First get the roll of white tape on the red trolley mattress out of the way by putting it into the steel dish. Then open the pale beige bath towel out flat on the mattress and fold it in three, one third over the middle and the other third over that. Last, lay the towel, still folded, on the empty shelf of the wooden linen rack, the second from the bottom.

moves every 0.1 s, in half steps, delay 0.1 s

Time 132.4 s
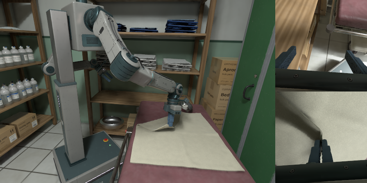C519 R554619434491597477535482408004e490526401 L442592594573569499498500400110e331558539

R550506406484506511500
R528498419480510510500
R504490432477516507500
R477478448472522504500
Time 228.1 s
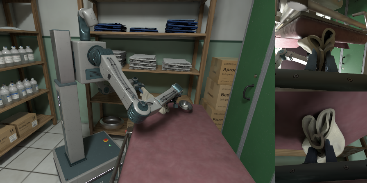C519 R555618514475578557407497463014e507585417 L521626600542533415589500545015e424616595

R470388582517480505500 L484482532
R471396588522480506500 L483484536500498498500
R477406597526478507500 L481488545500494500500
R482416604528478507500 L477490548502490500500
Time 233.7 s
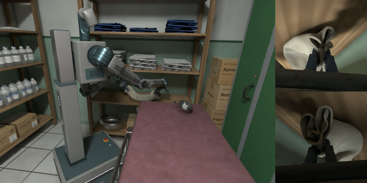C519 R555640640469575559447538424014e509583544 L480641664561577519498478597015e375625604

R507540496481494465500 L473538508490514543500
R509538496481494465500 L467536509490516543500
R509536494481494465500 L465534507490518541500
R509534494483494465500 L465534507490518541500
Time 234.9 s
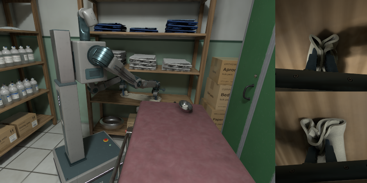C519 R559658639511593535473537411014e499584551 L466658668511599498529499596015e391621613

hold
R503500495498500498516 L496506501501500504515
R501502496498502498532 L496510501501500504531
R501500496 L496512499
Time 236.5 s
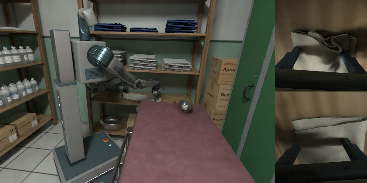C519 R559655639512593535472536411096e497585551 L466660668509600498529499596094e391621613

R483460489524496528500 L509462496516492478500
R488460490524494528500 L511460494516490476500
R494462489526494525500 L511464494515490474500
R494464489526494525500 L511462496515492472500
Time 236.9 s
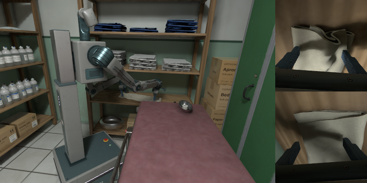C519 R557650638498589546468543415096e498591545 L467655667520598507524488596094e386623610

R494466489523494524500 L509464496513492475500
R496472493516496517500 L507472496511494482500
hold
hold
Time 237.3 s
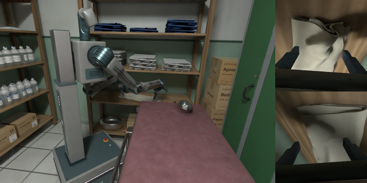C519 R556645636485581556465549420096e500593541 L469650667533593515518478596097e380624607

hold
hold
hold
hold
R501486485503502516500 L500504510498504509474
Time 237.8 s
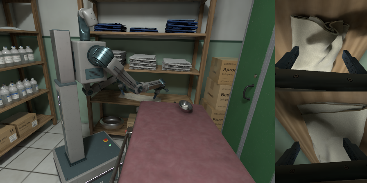C519 R556644636483580557464549421096e501593541 L469649667534592517517477596097e380624607

R503476475506502529500 L500512522495508517460
R507466464506504540500 L500520529493510526460
R508462462507504544500 L497524527492512528460
R508460460507504545500 L494530520489512527470
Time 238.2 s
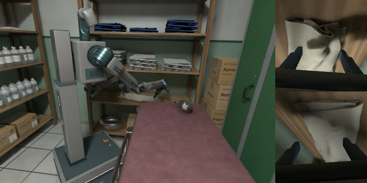C519 R557641633473576560456545422096e505592539 L469652670526596513522481596071e384623610

R508456460507502545500 L490534512486510523500
R508456462507502545500 L491532504486510519500
R510456461507502545500 L492528502485510515500
R510454461507504545500 L494522499486510511500
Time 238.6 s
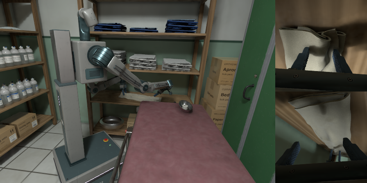C519 R558635627456564563444535425096e512588535 L468658673514599504530492595052e391621614

R509454455507504545500 L496518501489508508500
R510452447505506542500 L496512499493506506500
R511450434500506539500
R514444420495506534500
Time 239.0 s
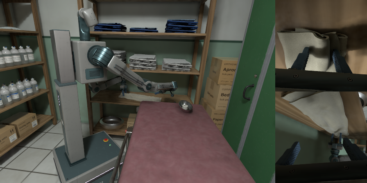C519 R560627619443549566435522428096e519585531 L468660673509600497535499594052e394619616

R515438405490506531500
R515432393487506525500
R510430388486506521500
R501426387488506513500
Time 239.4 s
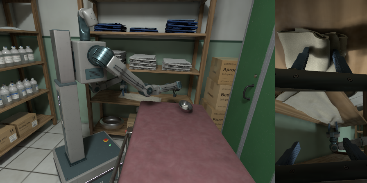C519 R563618604439543566429507430096e520591521 L468660673509600497535500594052e394619617

R496424389491504508500
R490422390494504501500
R487426397496502499500
R487446425
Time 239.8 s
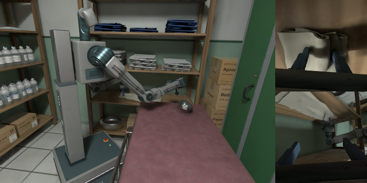C519 R563606586439544566427500432096e520598506 L467660673509600497535500594052e394619617

R492468459
L498506500
R498494498
hold
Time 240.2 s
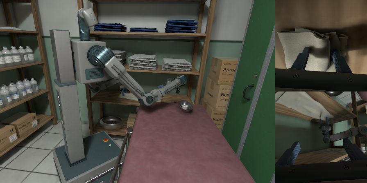C519 R562601579439545566427500432096e520600498 L468660673509600497535500594052e394619617

hold
hold
hold
R499498504
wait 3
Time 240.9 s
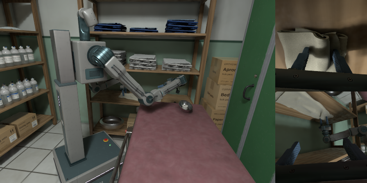C519 R562601579439545566427500432096e520600498 L468660673509600497535500594052e394619617

hold
L500498500500500500500
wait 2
R500498500
L498498500500500500500
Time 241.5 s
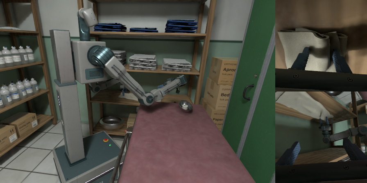C519 R562601579439545566427500432096e520600498 L468660673508600497535500594052e394619617

hold
hold
R498498500
hold
L498498500
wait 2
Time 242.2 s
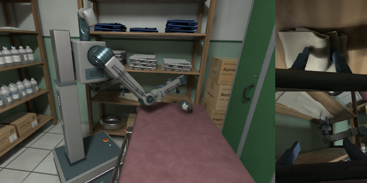C519 R562601579439545566427500432096e520600498 L468659673508600496535501594052e395619617

hold
L500500498500500500510
L500504500
L498508500502500500500
L498510500
hold
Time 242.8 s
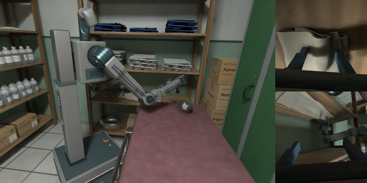C519 R562601579439545566427500432096e520600498 L468660673508600496535501594062e395619617

hold
L498504498500500500509
hold
L498504500500500500511
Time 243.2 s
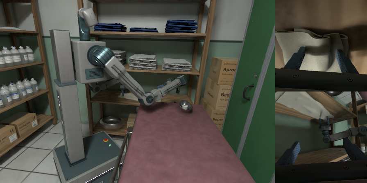C519 R562601579439545566427500432096e520600498 L468660673508600497535500594070e394619617

hold
L500502502500500500510
L500502502
L500502502500500500510
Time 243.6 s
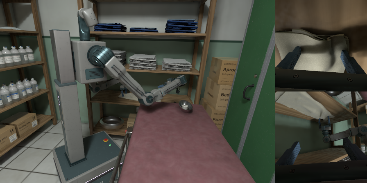C519 R562601579439545566427500432096e520600498 L467660673508600497535500594090e394619617

L500502502
L500502502
hold
L500502502
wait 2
L502490500505496495500
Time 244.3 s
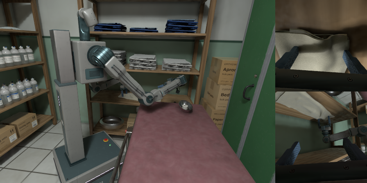C519 R562601579439545566427500432096e520600498 L468660674508600497535500594100e395619617

L504474499512492489500
L506462499517490484500
L507456496521488481500
L509458494520486480500
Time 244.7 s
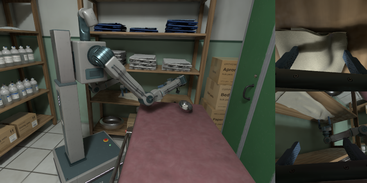C519 R562601579439545566427500432096e520600498 L468658674512599502532494595100e393620616

L511462492520484478500
L511464494519484474500
L507464494519484472500
L504472497516488476500
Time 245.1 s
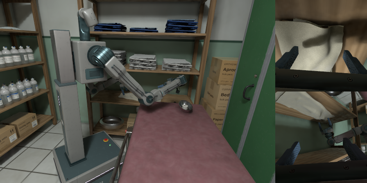C519 R562601579439545566427500432096e520600498 L470652673524596515522480595100e388622611

hold
hold
L500496500
hold
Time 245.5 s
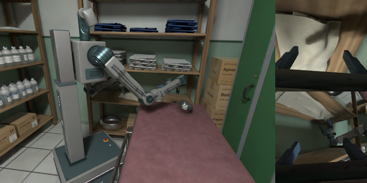C519 R562601579439545566427500432096e520600498 L471648672532592523515471595100e383624609

hold
L489510506497502513479
L478520515493504524465
L470530521489504535500
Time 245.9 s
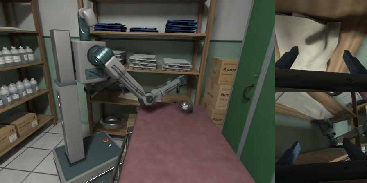C519 R562601579439545566427500432096e520600498 L470649673529593522516473595100e383623609

L466532521485504538464
L463536518483506536500
L466536513482506530500
L473532510482506524500
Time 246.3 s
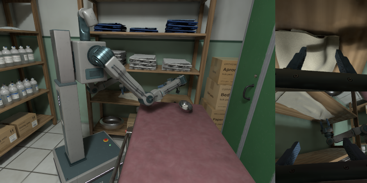C519 R562601579439545566427500432096e520600498 L465655676511599513523485596064e389621614

L483528506483506516500
L490522502484508511500
L494520501485508507500
hold
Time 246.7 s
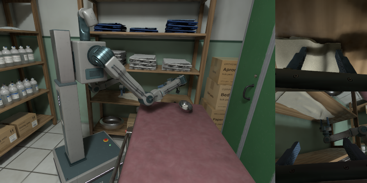C519 R562601579439545566427500432096e520600498 L462660677501600503528497596064e393619617

L496510501496502503508
L498508502
L498506502500502500517
L499506504
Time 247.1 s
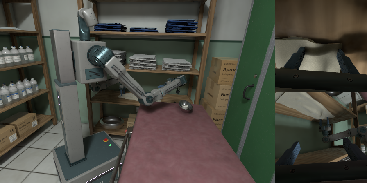C519 R562601579439545566427500432096e520600498 L462660678500600500529500596080e394618619

L498504502500500500508
L499504504
L499504504502500500509
hold
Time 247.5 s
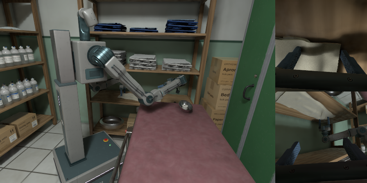C519 R562601579439545566427500432096e520600498 L462661678500600499530501596097e394618620

L499504504502500500509
hold
L501504504
hold
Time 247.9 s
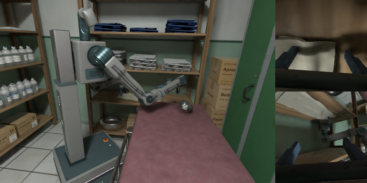C519 R562601579439545566427500432096e520600498 L462661679500600499530501595107e395617620

hold
hold
L498500502
L500486502511496496500
L504470501519492492500
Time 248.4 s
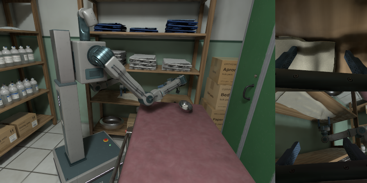C519 R562601579439545566427500432096e520600498 L462661679499600499530501595107e395617621

L511462496523490485500
L518458490525490481500
L524460487525490474500
L530462486524490469500
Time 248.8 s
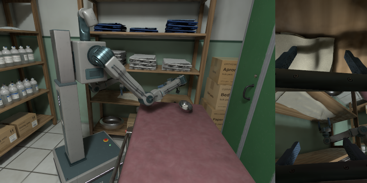C519 R562601579439545566427500432096e520600498 L464656679505599509525490596107e392619617

L530464488523490465500
L526464489521492463500
L519472492515494472500
hold
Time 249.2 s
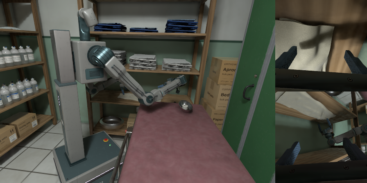C519 R562601579439545566427500432096e520600498 L469650677522595523516473595107e387622611

hold
L500498498
hold
hold
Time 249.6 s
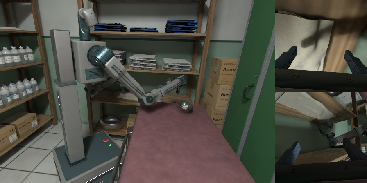C519 R562601579439545566427500432096e520600498 L470648676528592527513469594107e385623610

L504492458501500484500
L512488418499500467500
L515484383499502455500
L515480372498502451500
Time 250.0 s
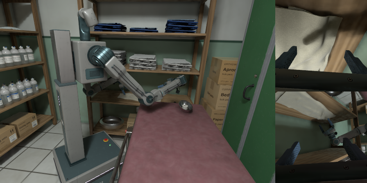C519 R562601580439545566427500432096e520600498 L471648669537589527510468594107e382625606

L514480370496502452500
L510480371492502453500
L502478369489502457500
L489474366485504464500
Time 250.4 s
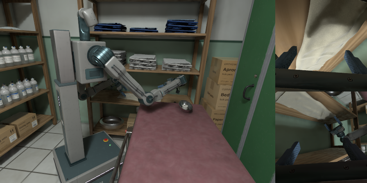C519 R562601579439545566427500432096e520600498 L474645648560576524502468595107e371628587

L476470362478508472500
L465470360473512477500
L460468357470514482500
L456468356468514484500
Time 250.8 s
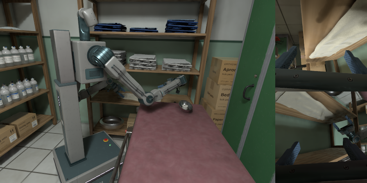C519 R562601579439545566427500432096e520600499 L470640625572568513502479598107e362628568

L456466356468514484500
L458468364468514484500
L468476402477510488500
L481486447
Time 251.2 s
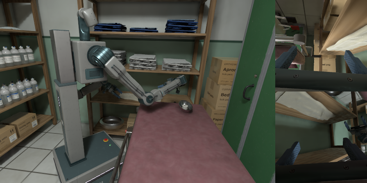C519 R562601579439545566427500432096e520600499 L463635602578562496508496600107e353623550

hold
hold
hold
hold
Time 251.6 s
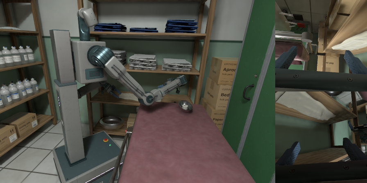C519 R562601579439545566427500432096e520600499 L462634598579560493509499600107e351621545

hold
hold
hold
hold
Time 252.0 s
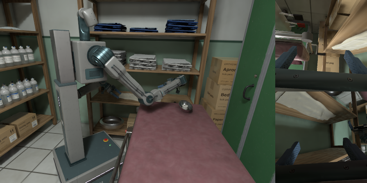C519 R562601579439545566427500432096e520600499 L462634598579560493509500600107e351621545

hold
hold
hold
hold
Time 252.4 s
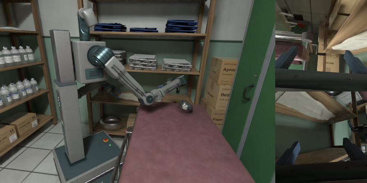C519 R562601579439545566427500432096e520600499 L462634598579560493509500600107e351621545

done
